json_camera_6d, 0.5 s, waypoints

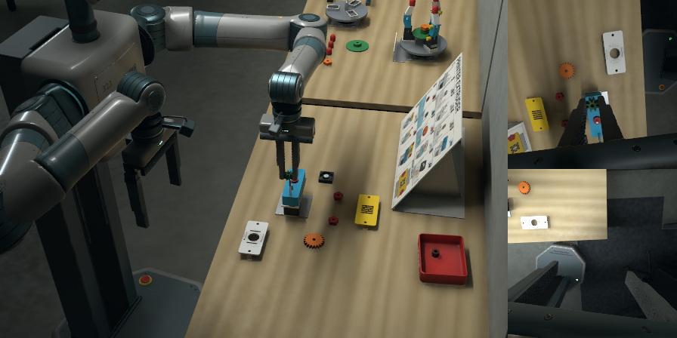R -194 63 1482, 5 78 63, -40 59 -70, 128. L 89 12 1827, 5 78 62, -97 -10 20, 22. Base. Camera 1333, -5 -78 -63
{"right": {"position": [-0.194, 0.063, 1.482], "rotation": [0.917, 0.214, -0.337, -0.396, 0.591, -0.703], "gripper": 0.128}, "left": {"position": [0.089, 0.012, 1.827], "rotation": [-0.217, 0.618, -0.756, -0.975, -0.096, 0.201], "gripper": 0.022}, "base": [0.000, 0.000, 0.000]}

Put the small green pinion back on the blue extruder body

{"right": {"position": [-0.194, 0.063, 1.482], "rotation": [0.917, 0.214, -0.337, -0.396, 0.590, -0.703], "gripper": 0.128}, "left": {"position": [0.100, 0.022, 1.889], "rotation": [-0.217, 0.623, -0.752, -0.975, -0.100, 0.198], "gripper": 0.010}, "base": [0.000, 0.000, 0.000]}
